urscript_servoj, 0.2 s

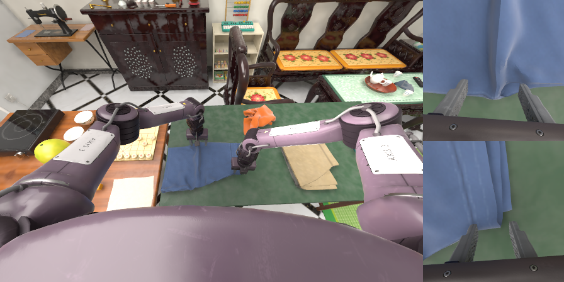R joints 80 28 -126 95 -51 -13 -24, 398 -139 795, 0 -1 -100, -1 -100 1, 44. L joints 72 10 -107 51 -63 -2 -44, 551 93 808, 0 0 -100, -4 100 0, 72. Torso joints 821. Base. Head 2 58. Camera 127 2 1518, 53 2 -85, 4 -100 0
servoj([1.3907, 0.4884, -2.1927, 1.6620, -0.8818, -0.2227, -0.4172]) # right
rq_move(153) # right
servoj([1.2561, 0.1728, -1.8706, 0.8906, -1.1041, -0.0313, -0.7752]) # left
rq_move(88) # left
set_torso([0.821])
set_base([0.000, 0.000, 0.0000])
set_head([0.0374, 1.0039])

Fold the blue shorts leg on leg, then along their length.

servoj([1.3734, 0.4789, -2.1966, 1.6394, -0.8686, -0.2248, -0.4270]) # right
set_base([0.000, 0.000, 0.0002])
set_head([0.0384, 1.0040])
